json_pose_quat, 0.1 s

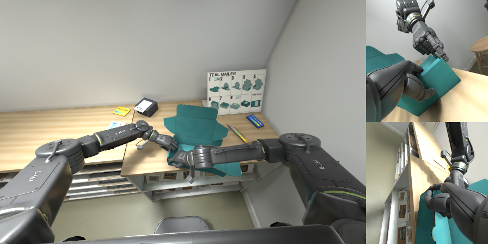R 371 0 924, 0 0 -100, 58 82 0, 0, tips 28 65 79, 24 92 102, 4 33 54, -9 32 49, -18 31 46. L 465 43 907, -11 -36 -93, 27 89 -37, 19, tips 13 -27 104, 18 -59 105, 4 -59 105, -10 -58 102, -23 -57 92. Base. Head -3 48. Camera 133 -4 1510, 67 -3 -74, -5 -100 0
{"right": {"position": [0.371, 0.000, 0.924], "rotation": [0.000, -0.302, -0.953, 0.001], "gripper": 0.000, "thumb": [0.028, 0.065, 0.079], "index": [0.024, 0.092, 0.102], "middle": [0.004, 0.033, 0.054], "ring": [-0.009, 0.032, 0.049], "little": [-0.018, 0.031, 0.046]}, "left": {"position": [0.465, 0.043, 0.907], "rotation": [0.029, -0.144, -0.971, 0.188], "gripper": 0.019, "thumb": [0.013, -0.027, 0.104], "index": [0.018, -0.059, 0.105], "middle": [0.004, -0.059, 0.105], "ring": [-0.010, -0.058, 0.102], "little": [-0.023, -0.057, 0.092]}, "base": [0.000, 0.000, 0.000], "head": [-0.052, 0.837]}

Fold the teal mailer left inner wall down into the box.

{"right": {"position": [0.371, -0.001, 0.924], "thumb": [0.028, 0.066, 0.079]}, "left": {"position": [0.465, 0.043, 0.905], "gripper": 0.002, "thumb": [0.016, -0.048, 0.095], "index": [0.017, -0.046, 0.102], "middle": [0.004, -0.052, 0.103], "ring": [-0.010, -0.055, 0.101], "little": [-0.023, -0.055, 0.092]}, "head": [-0.055, 0.837]}
